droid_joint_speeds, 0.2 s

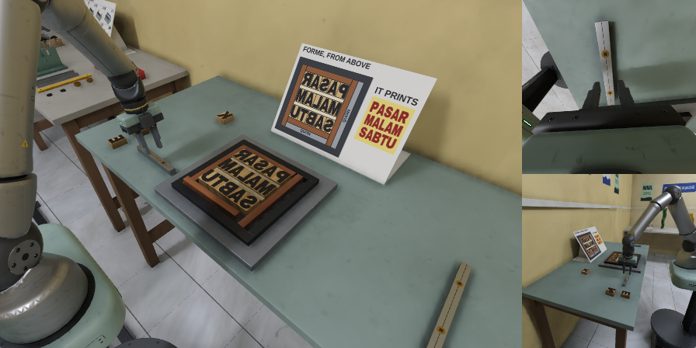R joints -30 32 10 107 -18 49 -37, 436 270 57, 2 -17 -99, 100 -2 2, 32. Torso joints 485. Base. Camera 112 -468 587, 56 51 -66, 67 -74 -1

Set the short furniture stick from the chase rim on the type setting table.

[0.36, -0.38, 0.08, 0.35, 0.16, -0.13, -0.36, 0.71, 0.000, 0.000, 0.000, 0.00]
